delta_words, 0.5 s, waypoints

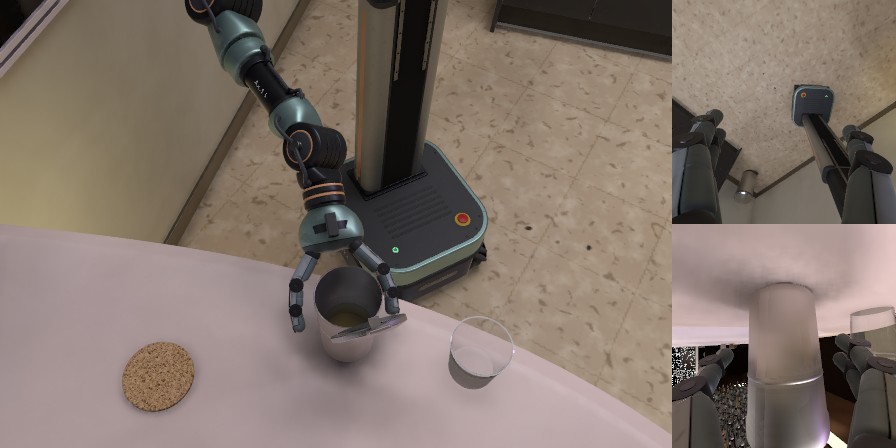R 5 772 356, 18 41 -90, 98 0 20, 113, tips 0 -66 146, 12 64 147, -12 64 147. L 631 541 972, 0 100 0, -89 0 -45, 126, tips 0 75 145, 12 -74 147, -12 -74 147. Camera 840, -1 84 54, 100 1 0

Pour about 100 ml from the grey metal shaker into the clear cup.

R right 1 down 2 near 6 tipaway 0 close 15t500507500i500491500m500491500 L away 1 tipaway 0
